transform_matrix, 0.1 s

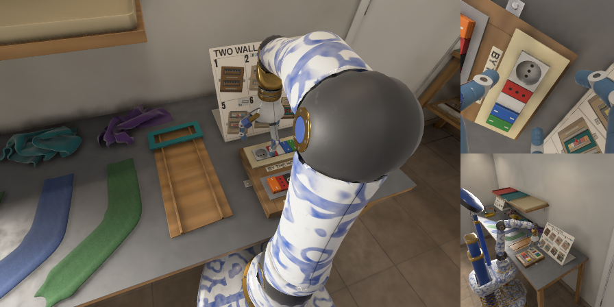R 406 -90 83, -6 -1 -100, 100 3 -6, 101, tips 0 -59 147, 50 29 147, -51 29 147. Base. Head -16 50. Camera 14 129 535, 62 -18 -77, -28 -96 0
matrix: -0.031 0.998 -0.059 0.406 1.000 0.031 -0.005 -0.090 -0.003 -0.059 -0.998 0.083; gripper: 0.101; thumb: 0.000 -0.059 0.147; index: 0.050 0.029 0.147; middle: -0.051 0.029 0.147
base: 0.000 0.000 0.000
head: -0.282 0.874

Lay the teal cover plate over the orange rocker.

matrix: -0.040 0.992 -0.122 0.419 0.999 0.039 -0.006 -0.044 -0.001 -0.122 -0.992 0.087; gripper: 0.124; thumb: 0.000 -0.070 0.146; index: 0.061 0.035 0.146; middle: -0.061 0.035 0.146
head: -0.284 0.873
